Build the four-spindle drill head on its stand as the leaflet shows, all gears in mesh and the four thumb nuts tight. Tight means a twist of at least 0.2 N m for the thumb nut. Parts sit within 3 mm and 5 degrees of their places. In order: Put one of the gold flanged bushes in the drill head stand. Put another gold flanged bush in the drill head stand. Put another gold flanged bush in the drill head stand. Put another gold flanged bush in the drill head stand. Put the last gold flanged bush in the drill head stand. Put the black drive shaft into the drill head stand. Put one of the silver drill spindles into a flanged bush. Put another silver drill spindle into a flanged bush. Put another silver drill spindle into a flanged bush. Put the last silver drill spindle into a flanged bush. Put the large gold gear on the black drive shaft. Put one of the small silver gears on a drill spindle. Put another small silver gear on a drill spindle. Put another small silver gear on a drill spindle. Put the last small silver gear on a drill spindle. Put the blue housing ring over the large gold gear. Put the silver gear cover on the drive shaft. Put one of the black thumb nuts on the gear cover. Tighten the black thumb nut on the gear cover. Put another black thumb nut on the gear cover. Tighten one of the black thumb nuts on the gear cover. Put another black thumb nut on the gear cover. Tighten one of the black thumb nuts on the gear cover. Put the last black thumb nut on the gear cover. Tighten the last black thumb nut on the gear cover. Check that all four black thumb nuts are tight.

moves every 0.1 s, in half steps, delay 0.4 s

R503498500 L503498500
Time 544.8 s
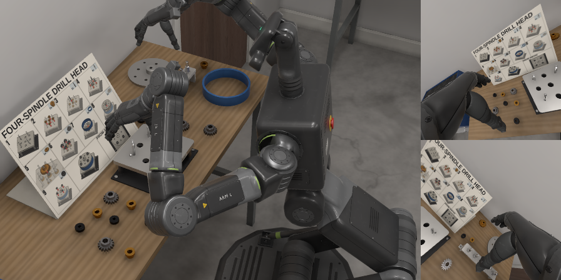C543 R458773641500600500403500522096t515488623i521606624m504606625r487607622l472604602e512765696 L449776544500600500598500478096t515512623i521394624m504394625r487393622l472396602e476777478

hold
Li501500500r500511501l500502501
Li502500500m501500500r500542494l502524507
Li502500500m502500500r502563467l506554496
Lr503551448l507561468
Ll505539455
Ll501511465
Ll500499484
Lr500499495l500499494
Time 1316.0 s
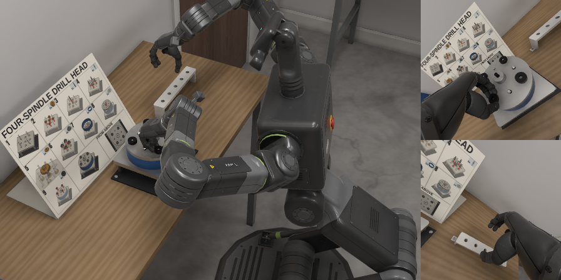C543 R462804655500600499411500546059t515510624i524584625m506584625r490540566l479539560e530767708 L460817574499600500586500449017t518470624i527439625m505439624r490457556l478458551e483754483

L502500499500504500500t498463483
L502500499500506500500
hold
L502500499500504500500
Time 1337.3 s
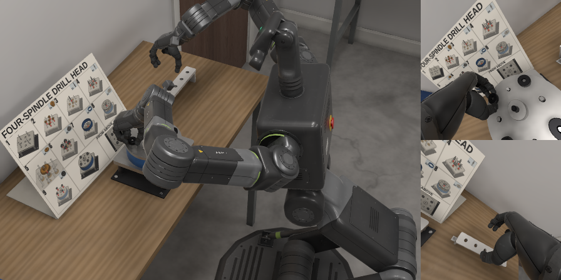C543 R462804655500600499411500546059t515510624i524584625m506584625r490540566l479539560e530767708 L440818584500600500592500461018t514471624i524437625m505439625r490460560l479461554e475752496

L503498500500520500500t503468487i497519493m500512494
L503498500500520500500t503465484i497521492m500514493r500499499l500499499
L503498500500520500500t503463483i497522491r500498499l500499499
L504498502500520500500t502464483
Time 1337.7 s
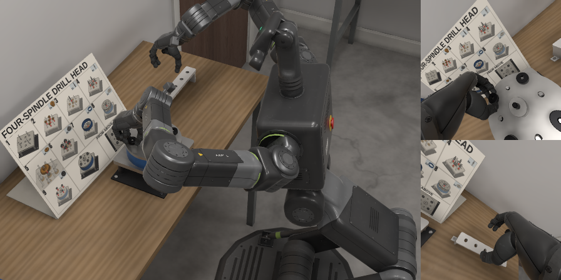C543 R462804655500600499411500546059t515510624i524584625m506584625r490540566l479539560e530767708 L440818583500600500588500452018t516471624i524436626m505439624r490459558l479460552e475754494

L504498502500520500500t501464483e502504493
L503498503500518500500
L501496502500518500500t501466484i496521491m501512494
L501496502500520500500
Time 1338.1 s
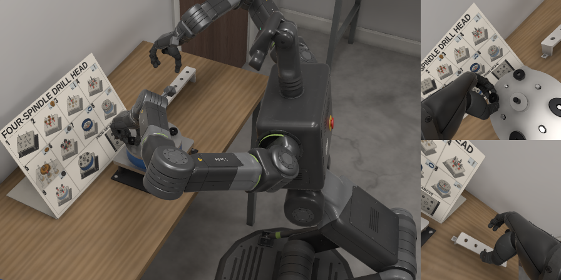C543 R462804655500600499411500546059t515510624i524584625m506584625r490540566l479539560e530767708 L440818583500600500580500440017t518470624i524436626m505441624r490458556l478459551e475757491

L501498502501520502500t500466484m500512495
L504498502501520502500i497522491m499511495
L504498502500520500500
L504498502500520500500t497466484
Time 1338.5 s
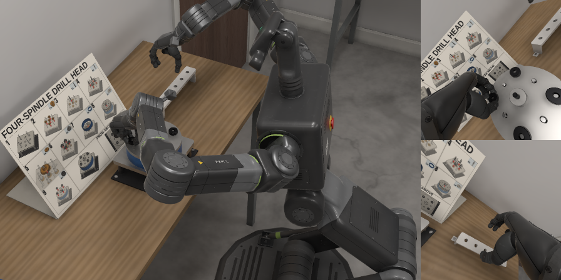C543 R462804655499600499411500546059t515510624i524584625m506584625r490540566l479539560e530767708 L440818583500600499571500430011t518467623i524438625m505443623r490457556l478458551e475758490

L503498503500520500500
L503498503500522500500t495467483i498524490
L504496502500522500500
L505496503500518500500t493467483m501508496
